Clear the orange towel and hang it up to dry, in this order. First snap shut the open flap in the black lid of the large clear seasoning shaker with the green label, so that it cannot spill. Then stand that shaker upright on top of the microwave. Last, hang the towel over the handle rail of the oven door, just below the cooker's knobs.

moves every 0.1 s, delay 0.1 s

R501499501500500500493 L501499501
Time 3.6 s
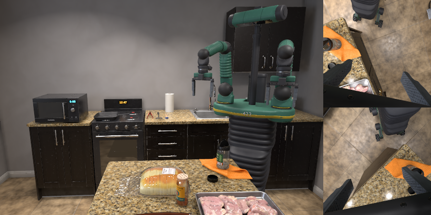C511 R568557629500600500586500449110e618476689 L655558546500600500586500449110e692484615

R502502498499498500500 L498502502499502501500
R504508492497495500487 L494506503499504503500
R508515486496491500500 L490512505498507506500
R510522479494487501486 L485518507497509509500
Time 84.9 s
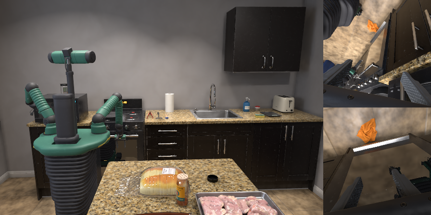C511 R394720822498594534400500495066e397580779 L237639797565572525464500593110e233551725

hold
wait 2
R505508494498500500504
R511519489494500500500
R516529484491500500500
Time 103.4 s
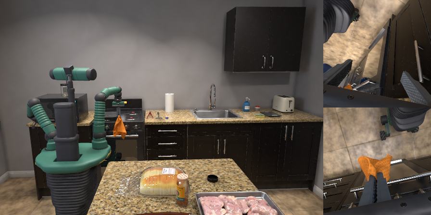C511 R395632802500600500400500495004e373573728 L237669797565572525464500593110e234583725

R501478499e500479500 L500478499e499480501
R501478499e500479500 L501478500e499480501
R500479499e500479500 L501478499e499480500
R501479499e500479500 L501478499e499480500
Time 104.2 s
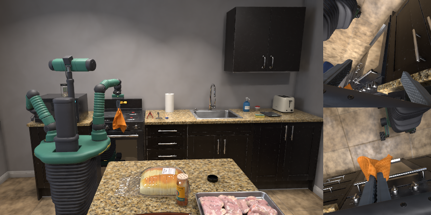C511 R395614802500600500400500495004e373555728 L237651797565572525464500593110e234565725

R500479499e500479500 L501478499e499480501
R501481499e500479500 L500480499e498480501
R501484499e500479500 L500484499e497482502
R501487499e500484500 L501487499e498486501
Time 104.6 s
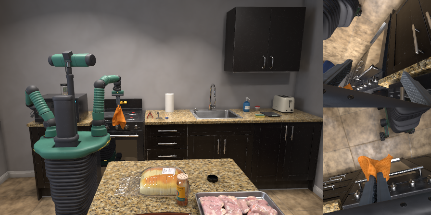C511 R395606802500600500400500495004e373546728 L237642797565572525464500593110e233556725

R501490499e500491500 L501490499e499491501
R501494499e500496500
hold
hold
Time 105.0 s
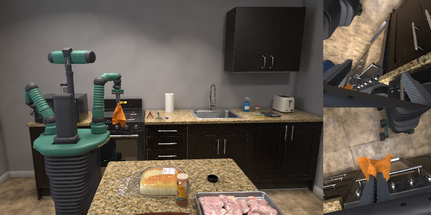C511 R395602802500600500400500495004e373541727 L237639797565572525464500593110e233551725

hold
hold
R501498499
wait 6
R503503504500496501500
R505508510501493501500
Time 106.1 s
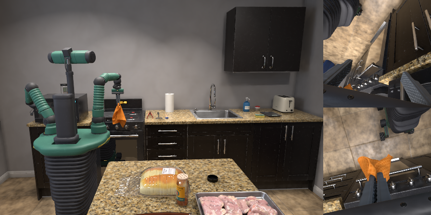C511 R395602802500600500400500494004e373541728 L237639797565572525464500593110e233551725

R507513514501492500500 L501498500
R508514515500491500500
R508514515500490500500
R508514515501489500500
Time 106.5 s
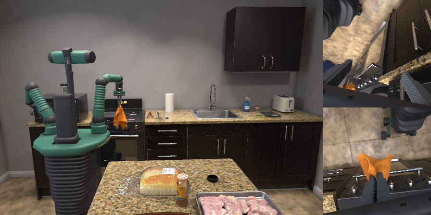C511 R398608808499600499402499482004e375542733 L237639798565572525464500593110e233551725

R507513515501490500500
R505511513501492500500
R503509512
R502508512501498500500
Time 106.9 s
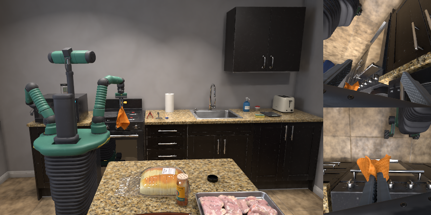C511 R400614815499600500405499470004e377544740 L237639798565572525464500593110e233551725

R501508511
R501508511
R500507512
R500507512
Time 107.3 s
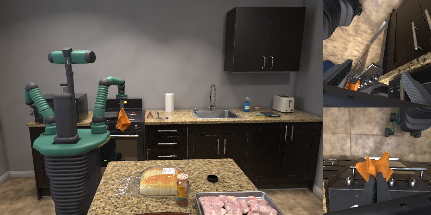C511 R401618820499600500405499469004e378546745 L237639797565572525464500593110e233551725

R500507511
R500506510
R500503506
R500500501
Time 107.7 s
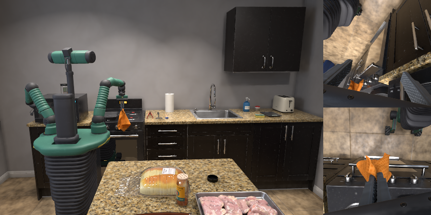C511 R400622825499600500405499469004e379548750 L237639798565572525464500593110e233551725

hold
hold
hold
hold
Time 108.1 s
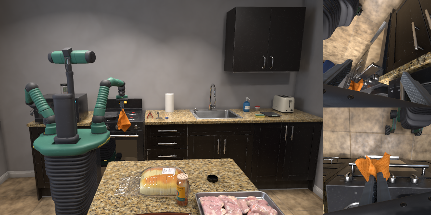C511 R400622825499600501405499469004e379548750 L237639797565572525464500593110e233551725

hold
hold
hold
hold
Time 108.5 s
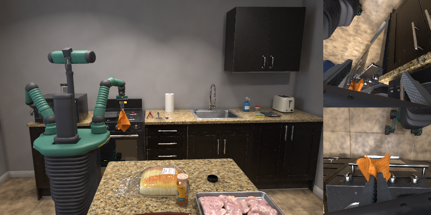C511 R400622826499600500405499469004e379548750 L237639797565572525464500593110e233551725

hold
hold
hold
R501507500
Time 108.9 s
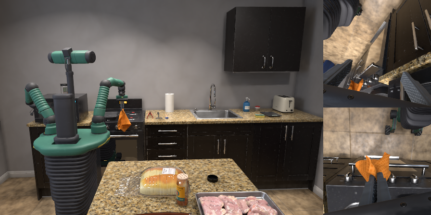C511 R400622826499600500405499469004e379548750 L237639797565572525464500593110e233551725

R500515502
R500518503
R500518505
R498515509
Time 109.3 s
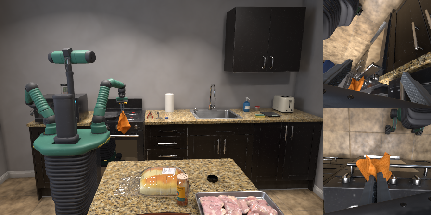C511 R400628827499600500405499469004e380549752 L237639798565572525464500593110e233551725

R497511513
R496508516
R495507517
R495507517
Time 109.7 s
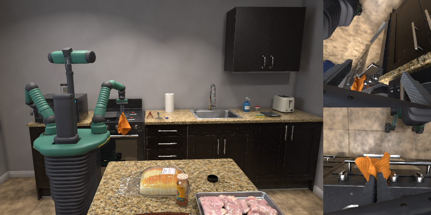C511 R398633833499600500405499469004e380552757 L237639798565572525464500593110e233551725

R496506517
R496506517
R495508516
R496513512
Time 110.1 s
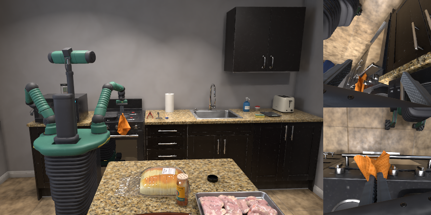C511 R396637841499600500405499469004e381557764 L237639797565572525464500593110e233551725

R497517508
R498520503
R499522500
R499523499
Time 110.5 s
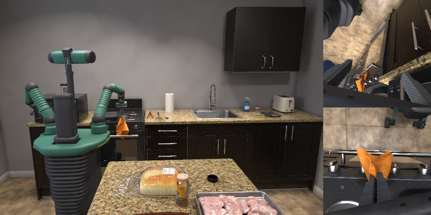C511 R395645844499600500405499469004e381561768 L237639798565572525464500593110e233551725

R499523499
R499523499
R498523499
R498523499
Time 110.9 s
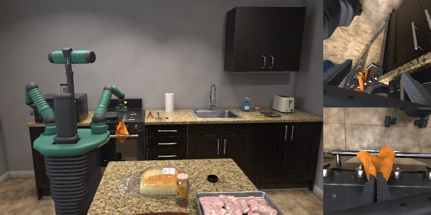C511 R394656844499600500405499469004e381563770 L237639798565572525464500593110e233551725

R499523499
R499520500
R499516500
R500509499
